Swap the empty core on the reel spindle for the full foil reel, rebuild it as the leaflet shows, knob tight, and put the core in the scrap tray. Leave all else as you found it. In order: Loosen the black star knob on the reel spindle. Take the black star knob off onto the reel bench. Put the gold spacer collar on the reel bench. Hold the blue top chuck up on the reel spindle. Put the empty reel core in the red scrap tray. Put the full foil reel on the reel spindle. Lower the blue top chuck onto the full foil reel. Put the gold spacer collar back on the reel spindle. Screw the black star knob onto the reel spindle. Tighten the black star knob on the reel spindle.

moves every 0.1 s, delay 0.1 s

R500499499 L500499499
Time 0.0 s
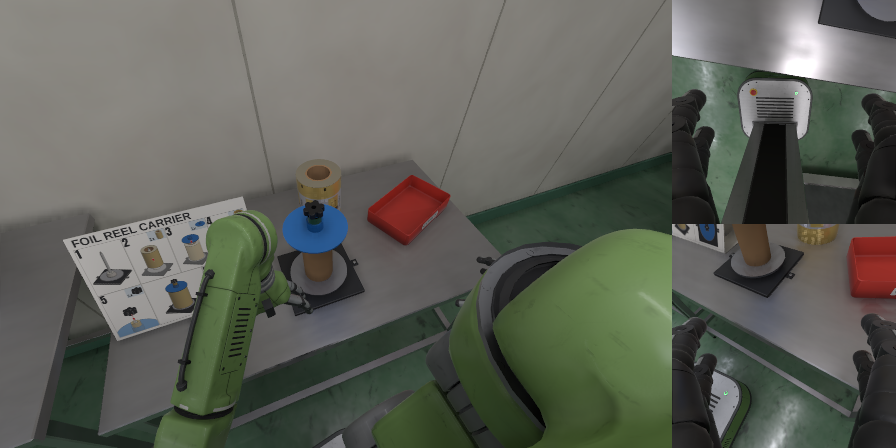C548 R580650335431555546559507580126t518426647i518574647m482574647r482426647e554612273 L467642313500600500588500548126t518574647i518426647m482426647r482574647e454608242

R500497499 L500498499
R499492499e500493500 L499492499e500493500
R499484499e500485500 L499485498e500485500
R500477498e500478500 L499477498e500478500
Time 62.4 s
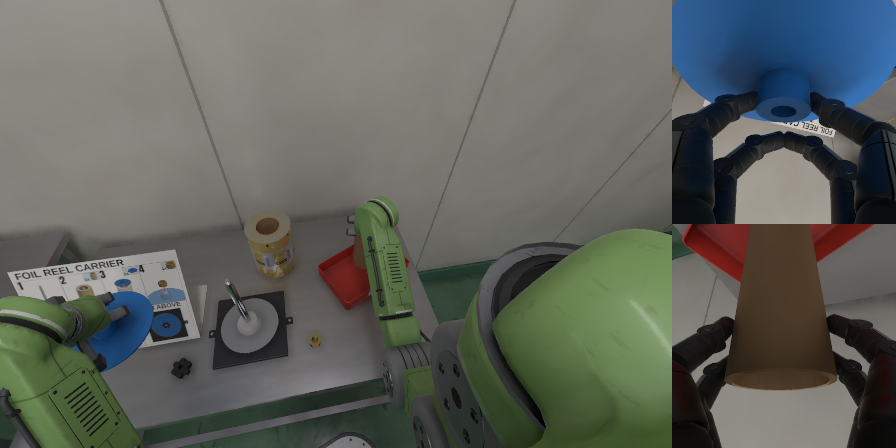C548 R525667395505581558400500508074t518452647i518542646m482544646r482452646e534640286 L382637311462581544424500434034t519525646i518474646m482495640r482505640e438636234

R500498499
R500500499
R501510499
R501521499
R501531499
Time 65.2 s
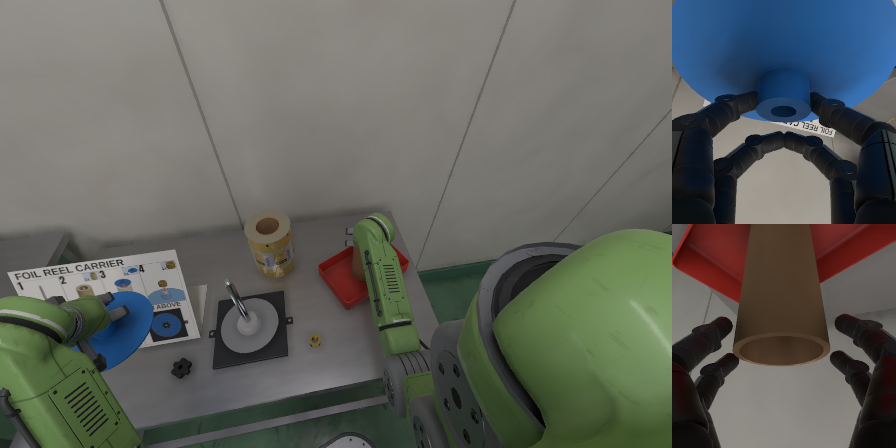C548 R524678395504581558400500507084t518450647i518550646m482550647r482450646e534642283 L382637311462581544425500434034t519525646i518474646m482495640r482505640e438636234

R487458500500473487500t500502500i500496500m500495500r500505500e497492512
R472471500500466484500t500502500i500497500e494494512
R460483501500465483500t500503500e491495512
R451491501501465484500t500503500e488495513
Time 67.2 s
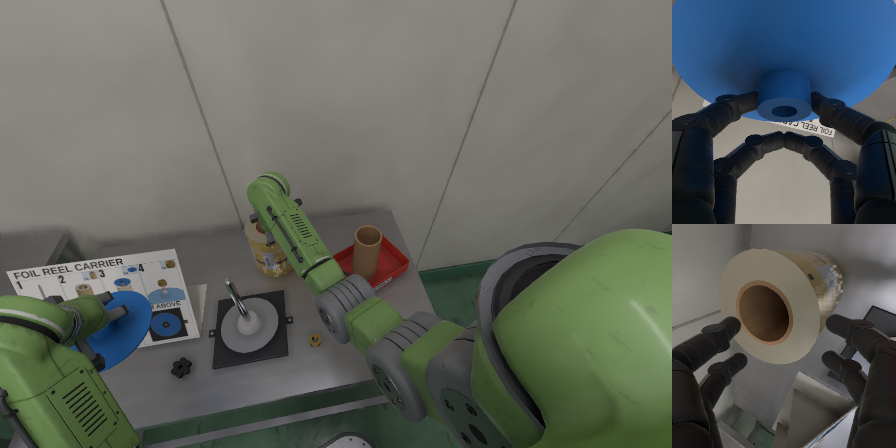C548 R450666396480590539542544421071t518456647i518543646m482544647r482456646e506624309 L382636311462581544424500434035t519525646i518475646m482495640r482505640e439636234

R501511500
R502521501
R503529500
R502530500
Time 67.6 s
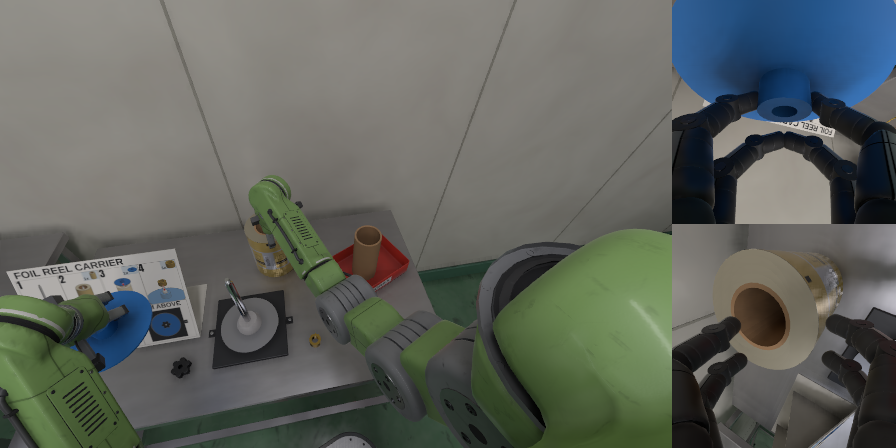C548 R450671397480590539542544421071t518456647i518543646m482544647r482456646e506625309 L382636311462581544424500434034t519525646i518475646m482495640r482505640e439636234

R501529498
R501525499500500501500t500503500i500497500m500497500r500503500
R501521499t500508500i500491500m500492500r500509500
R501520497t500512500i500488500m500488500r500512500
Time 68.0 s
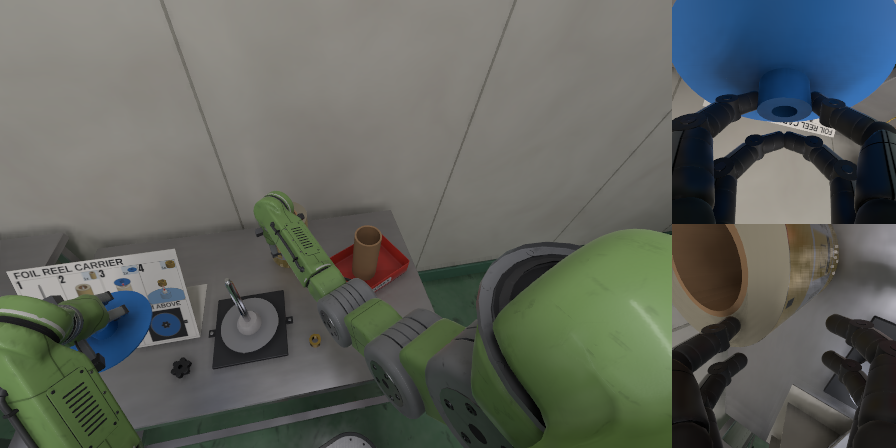C548 R450682397479590539542544421071t519455647i518543646m482543647r482457646e507627309 L382636311462581544424500434034t519525646i518475646m482495640r482505640e439636234

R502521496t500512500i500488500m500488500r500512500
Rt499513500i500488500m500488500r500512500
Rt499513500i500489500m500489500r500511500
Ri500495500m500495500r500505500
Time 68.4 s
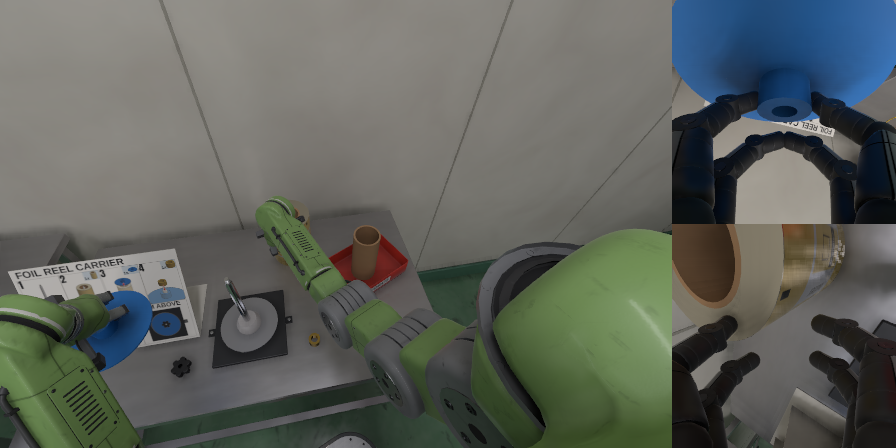C548 R449683400478588543540548422061t520454646i518531647m482531647r482469647e506628310 L382636312462581544424500434034t519525646i518475646m482495640r482505640e438636236

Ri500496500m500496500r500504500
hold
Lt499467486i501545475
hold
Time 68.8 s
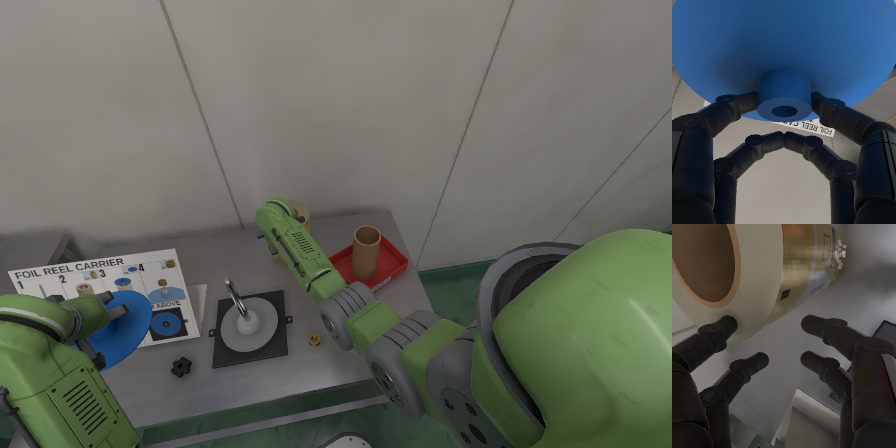C548 R449683399478587544540549423052t520454646i518522647m482523647r482478647e506628309 L382636312462581544424500434034t519525646i518475646m482495640r482505640e438636236

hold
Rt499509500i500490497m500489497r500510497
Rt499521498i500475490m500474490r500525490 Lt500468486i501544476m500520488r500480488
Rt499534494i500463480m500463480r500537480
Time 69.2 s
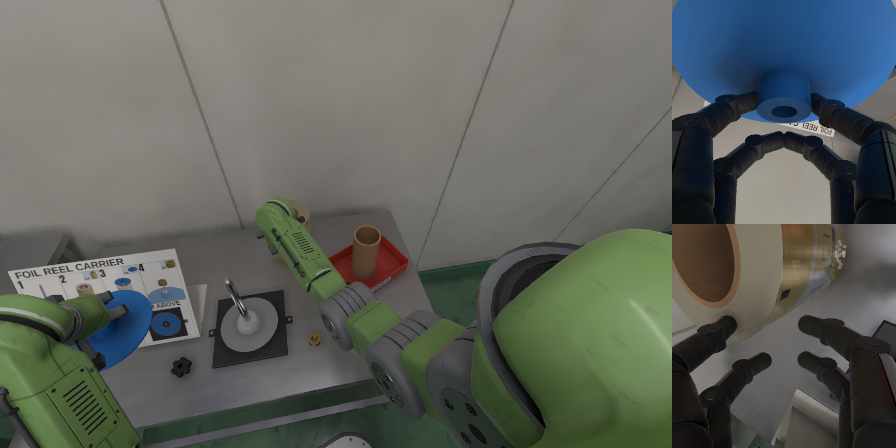C548 R449683399478587544540549422047t520453646i518517645m482517645r482483645e506628309 L382636312462581544424500434034t518525646i518474646m482495640r482505640e438636236

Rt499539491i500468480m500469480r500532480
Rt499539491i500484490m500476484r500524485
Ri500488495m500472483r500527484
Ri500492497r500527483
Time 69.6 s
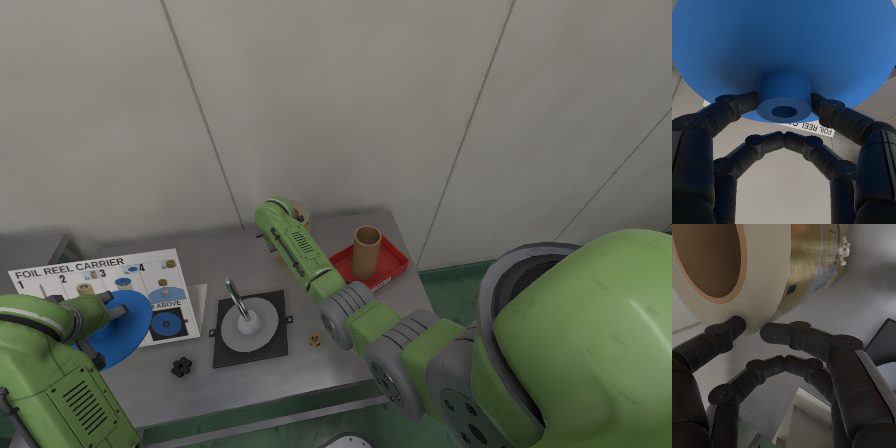C548 R449682400478587544540549423013t520461645i518490632m482505640r482495640e506628309 L382636312462581544424500434034t518525646i518474646m482495640r482505640e438636236

R505519494t499531492m500473484r500527484 Lt501469487i500543477r500481489
R505511495t499522496i500507505m500486493r500514493
R505502494t499504501i500538516m500515504r500485504
R505490494t499491502i500556516m500536505r500464505
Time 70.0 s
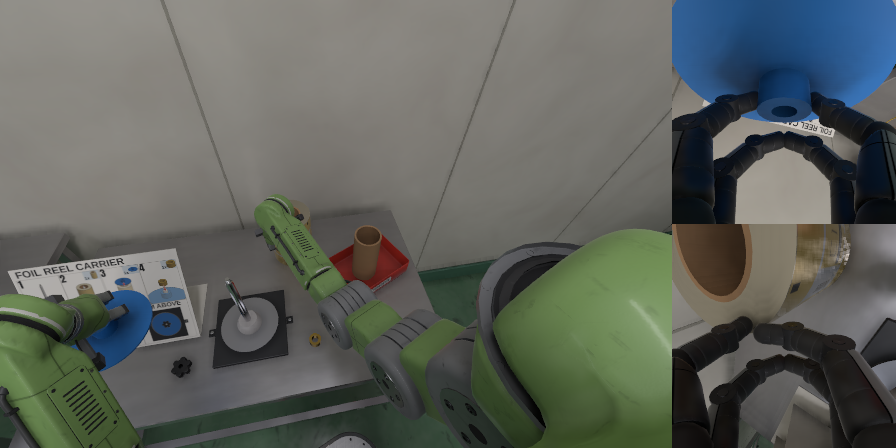C548 R449681399478588543541548423005t519467645i518489634m482505642r482495642e507627309 L382637311462581544424500434035t519525646i518474646m482495640r482505640e438636235

R505478496t500487502i500550510m500537504r500463504
R508470503498502500500t500488501
R515472509499504500500t500496500i500512499
R524478517499505500500
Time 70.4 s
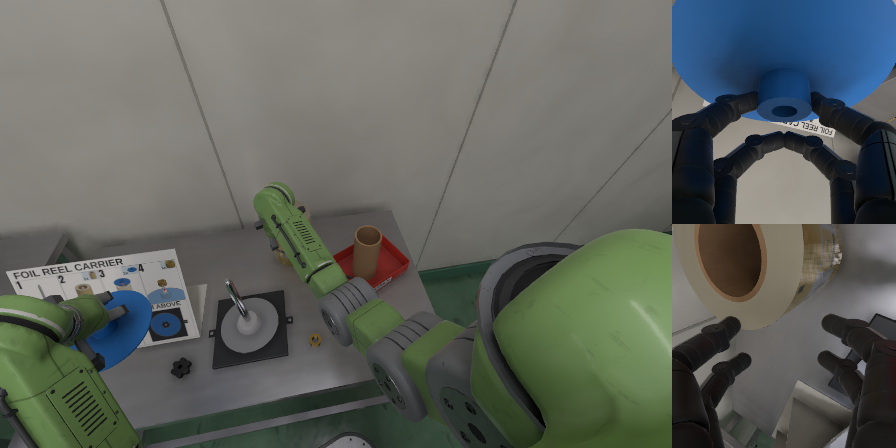C548 R452673398480589540541545420071t519455647i518542647m482541647r482459646e507626309 L382636311462581544424500434035t519525646i518474646m482495640r482505640e439636234

R531482523499506500500m500502500r500498500
R529488521499506500500
R522492515500505499500
R511495507
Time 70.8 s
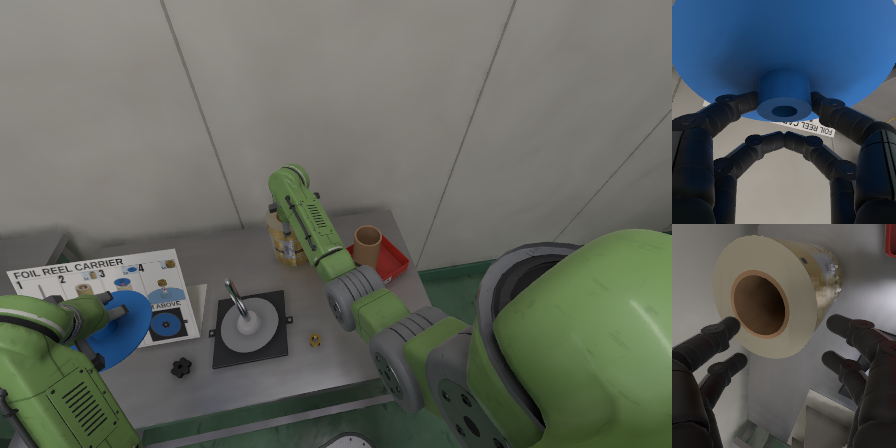C548 R463667407483590540534544417072t518456647i518544646m482544647r482456646e510623314 L382636311462581544424500434035t519525646i518474646m482495640r482505640e439636234

R504498501500501500500
hold
hold
hold
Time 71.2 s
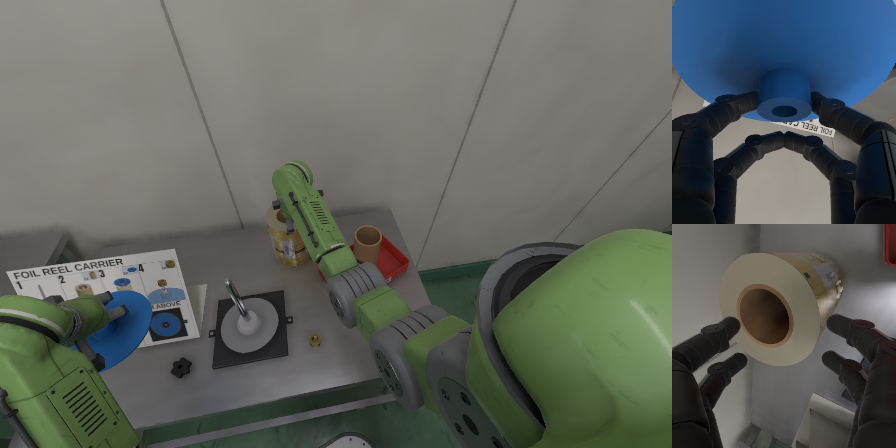C548 R464666408484590540533544416072t518456647i518544646m482544647r482456646e510622315 L382636311462581544424500434035t519525646i518474646m482495640r482505640e439636234

hold
hold
hold
R502499499
hold
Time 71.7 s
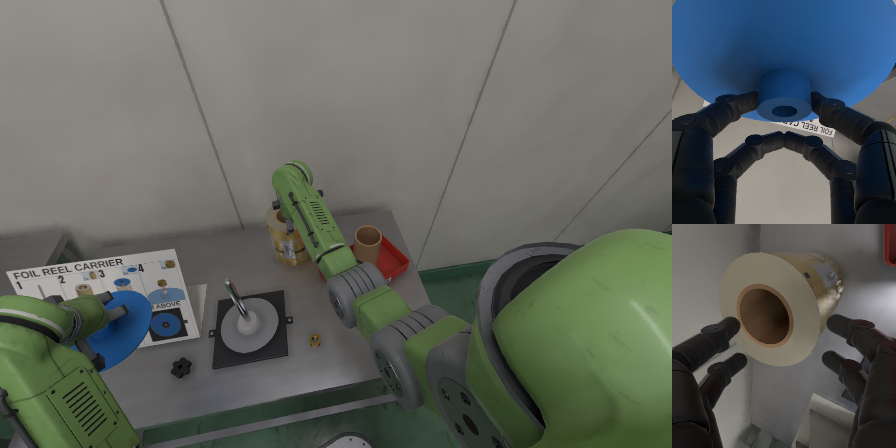C548 R464666408484590540533544416072t518456647i518544646m482544647r482456646e510622315 L382636311462581544424500434035t519525646i518474646m482495640r482505640e439636234

hold
hold
R500511499
R499522499
R500530499
